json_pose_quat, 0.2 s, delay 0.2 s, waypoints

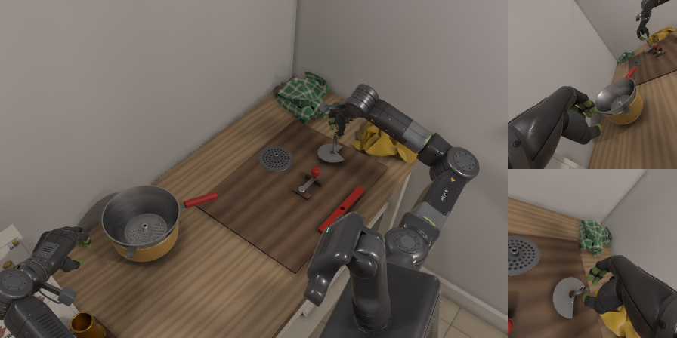R 408 -650 124, 0 0 -100, 63 -77 0, 26, tips 15 26 124, 24 68 125, 6 68 125, -10 40 66, -22 39 60. L 707 135 215, 13 -45 -89, -25 85 -47, 22, tips 15 -28 124, 21 -65 126, 4 -65 125, -12 -66 122, -28 -68 109. Base. Camera 60 468 1125, 35 -60 -72, -86 -51 0
{"right": {"position": [0.408, -0.650, 0.124], "rotation": [0.001, -0.942, -0.337, 0.002], "gripper": 0.026, "thumb": [0.015, 0.026, 0.124], "index": [0.024, 0.068, 0.125], "middle": [0.006, 0.068, 0.125], "ring": [-0.010, 0.040, 0.066], "little": [-0.022, 0.039, 0.060]}, "left": {"position": [0.707, 0.135, 0.215], "rotation": [0.034, -0.137, 0.961, -0.237], "gripper": 0.022, "thumb": [0.015, -0.028, 0.124], "index": [0.021, -0.065, 0.126], "middle": [0.004, -0.065, 0.125], "ring": [-0.012, -0.066, 0.122], "little": [-0.028, -0.068, 0.109]}, "base": [0.000, 0.000, 0.000]}

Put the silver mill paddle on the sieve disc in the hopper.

{"right": {"position": [0.409, -0.650, 0.077], "rotation": [0.001, -0.942, -0.337, 0.001], "gripper": 0.027}, "left": {"position": [0.708, 0.135, 0.216], "rotation": [0.034, -0.137, 0.961, -0.238], "index": [0.021, -0.066, 0.125], "middle": [0.003, -0.065, 0.125], "ring": [-0.012, -0.066, 0.121]}, "base": [0.000, 0.001, 0.001]}
